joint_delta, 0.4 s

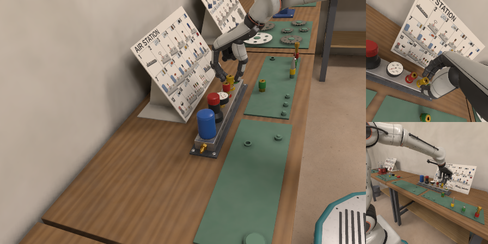R joints 14 6 97 -8 48 -22, 663 -120 86, -1 -2 -100, 99 -13 -1, 28, tips 21 42 177, 33 91 177, 9 91 178, -14 58 88, -30 56 82. Torso joints 249. Base. Camera 396 801 598, 38 -72 -58, -92 -37 -13

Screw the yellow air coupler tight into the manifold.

R564548442700623051499t500500500i500500500m500499500r500500504l501500502 B500500500
